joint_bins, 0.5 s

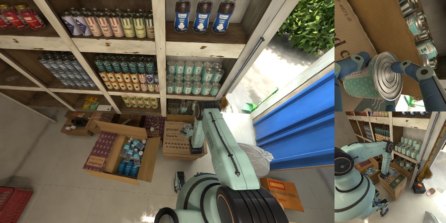R joints -5 89 108 -1 -87 59, 456 46 161, 88 9 -47, 32 -84 44, 55, tips 0 -46 146, 9 5 145, -43 25 147. Torso joints 288. Base. Camera 40 213 1079, 52 2 -85, 4 -100 0

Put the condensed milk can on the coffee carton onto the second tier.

128 124 133 128 127 128 73 128 128 128 129 128 129 128 128 128 128 128 128 128
